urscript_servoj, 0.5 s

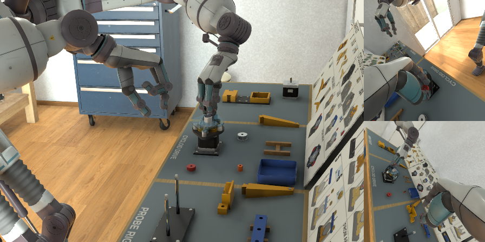R joints 85 86 -48 130 78 -52 3, 616 -333 258, 32 -7 -95, 73 65 20, 11, tips 22 36 153, 23 81 155, 9 54 92. L joints 124 40 -106 96 128 -59 -66, 683 60 111, 0 -1 -100, 30 95 0, 15, tips 24 -40 153, 34 -76 154, 8 -75 154. Torso joints 442. Base. Camera 951 -1467 691, -22 90 -37, 98 22 -4
servoj([1.4898, 1.4950, -0.8300, 2.2711, 1.3613, -0.9096, 0.0549]) # right
rq_move(231) # right
set_thumb([0.022, 0.036, 0.153]) # right
set_index([0.023, 0.081, 0.155]) # right
set_middle([0.009, 0.054, 0.092]) # right
servoj([2.1587, 0.7067, -1.8452, 1.6757, 2.2412, -1.0234, -1.1599]) # left
rq_move(224) # left
set_thumb([0.024, -0.040, 0.153]) # left
set_index([0.034, -0.076, 0.154]) # left
set_middle([0.008, -0.075, 0.154]) # left
set_torso([0.442])
set_base([0.000, 0.000, 0.0000])

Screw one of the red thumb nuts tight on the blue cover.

servoj([1.4892, 1.4973, -0.8301, 2.2711, 1.3642, -0.9063, 0.0531]) # right
rq_move(230) # right
set_thumb([0.022, 0.035, 0.153]) # right
set_index([0.023, 0.080, 0.155]) # right
set_middle([0.008, 0.054, 0.093]) # right
servoj([2.1218, 0.6144, -1.8000, 1.5485, 2.3005, -1.2909, -1.5009]) # left
rq_move(254) # left
set_thumb([0.020, -0.063, 0.145]) # left
set_index([0.032, -0.064, 0.150]) # left
set_middle([0.008, -0.065, 0.149]) # left
set_base([0.000, 0.000, 0.0001])
